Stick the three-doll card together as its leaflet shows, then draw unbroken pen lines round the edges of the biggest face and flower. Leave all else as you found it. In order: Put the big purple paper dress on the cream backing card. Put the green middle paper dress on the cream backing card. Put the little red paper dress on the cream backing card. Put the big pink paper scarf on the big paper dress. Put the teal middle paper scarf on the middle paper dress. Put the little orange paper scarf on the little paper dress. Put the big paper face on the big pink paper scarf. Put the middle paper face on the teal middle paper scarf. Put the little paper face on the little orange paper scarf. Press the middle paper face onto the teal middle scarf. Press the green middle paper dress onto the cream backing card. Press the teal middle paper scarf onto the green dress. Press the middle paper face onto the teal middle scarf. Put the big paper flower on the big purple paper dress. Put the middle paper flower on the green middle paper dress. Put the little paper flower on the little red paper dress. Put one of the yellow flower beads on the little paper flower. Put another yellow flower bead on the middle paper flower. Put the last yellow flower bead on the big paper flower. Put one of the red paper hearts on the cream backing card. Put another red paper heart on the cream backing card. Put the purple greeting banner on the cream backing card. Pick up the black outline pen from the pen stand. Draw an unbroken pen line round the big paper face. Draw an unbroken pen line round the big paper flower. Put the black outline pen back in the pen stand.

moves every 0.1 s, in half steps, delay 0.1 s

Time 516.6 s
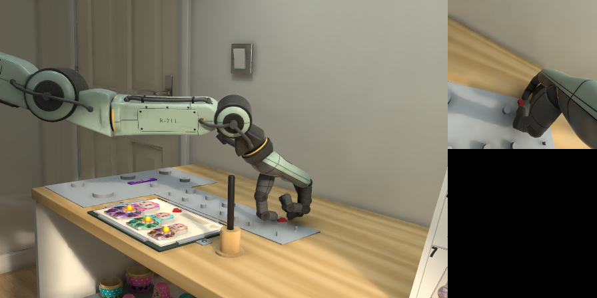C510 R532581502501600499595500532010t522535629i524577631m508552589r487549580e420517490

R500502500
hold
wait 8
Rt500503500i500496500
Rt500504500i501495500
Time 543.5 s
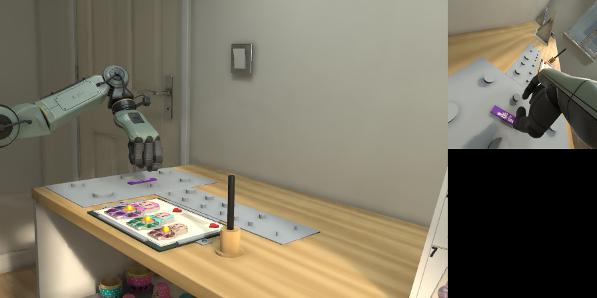C510 R446573575499600502567502426010t522535628i524578630m508552589r487549579e365538535

R491532514
R498524504502498501500
R500516500
R500510500
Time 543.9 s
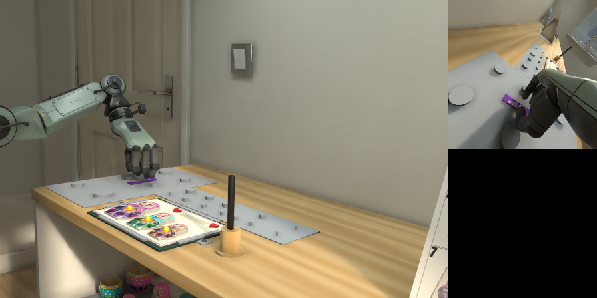C510 R444579578498600502569503427010t522535628i524578630m508552589r487549579e364539535

R500506500
R500504500
hold
hold
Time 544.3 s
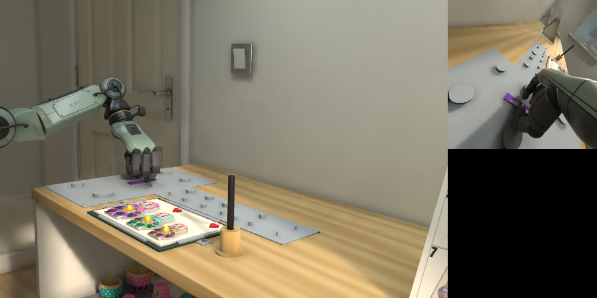C510 R444580578498600502569503427010t522535628i524578630m508552589r487549579e363539535

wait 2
R501500503
R500502504
R500504504
R501504503500502500500
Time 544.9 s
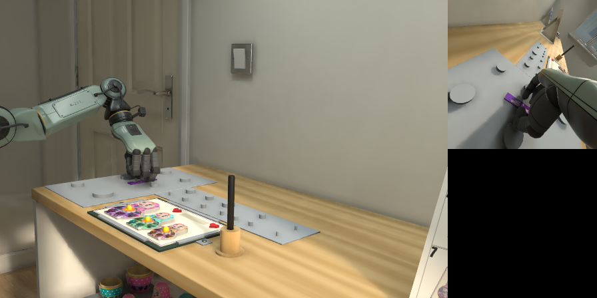C510 R444581579498600502569503427010t522535628i524578630m508552589r487549579e364539535

R502504501
R500504500
R500504500
hold
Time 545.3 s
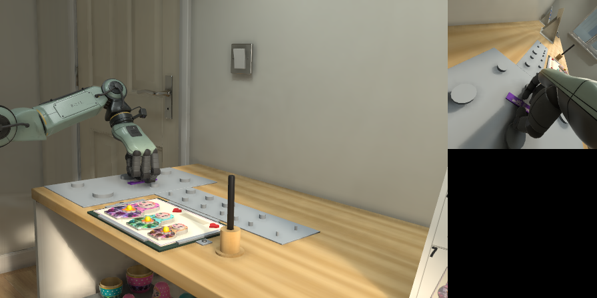C510 R444581579498600502568503427010t522535628i524578630m508552589r487549579e364539535

hold
hold
hold
Rt500499501i499501501
R500504500
R498506499
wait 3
R500504500
Ri500501500
hold
hold
Rt500503500i500496500
Rt500505500i501495500
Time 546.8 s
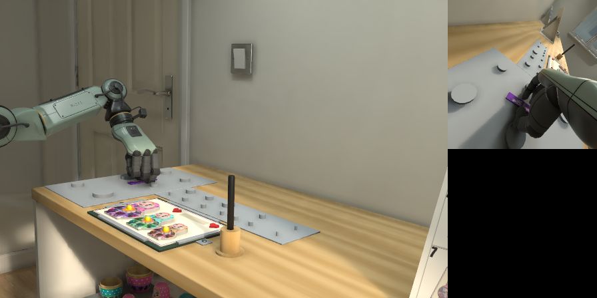C510 R444581579498600503568503427010t522535629i523577631m508552589r487549579e364539535

R499502497i501495500
R499502497i501495500
R500502500i500495500
Ri500495500
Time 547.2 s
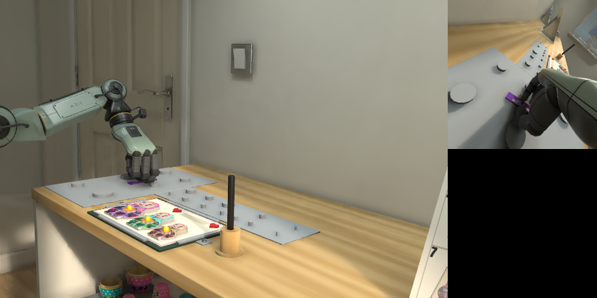C510 R444582579498600503568503427003t522539629i524571631m508552589r487549579e364539535

Rt500499499i500498499
Rm500500497r500500497
Rt500500499m500500496
R499500502r500500496
R499498502m500500497r500501497
